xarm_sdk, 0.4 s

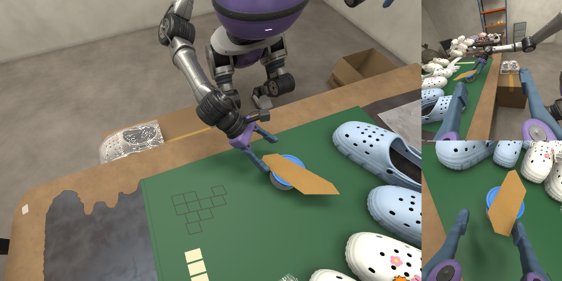R 662 -292 68, 52 58 -63, 74 -67 0, 84. L 416 93 314, 20 -96 -19, -97 -22 11, 100. Camera 872 -514 601, -50 13 -86, 34 94 -5
right.set_servo_cartesian([661.7, -292.1, 68.1, 179.8, -51.2, 48.2])
right.set_gripper_position(714)
left.set_servo_cartesian([416.5, 93.2, 313.6, 150.4, -77.3, -47.9])
left.set_gripper_position(850)

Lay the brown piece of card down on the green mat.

right.set_servo_cartesian([690.4, -283.8, 96.4, 180.2, -50.9, 44.0])
right.set_gripper_position(766)
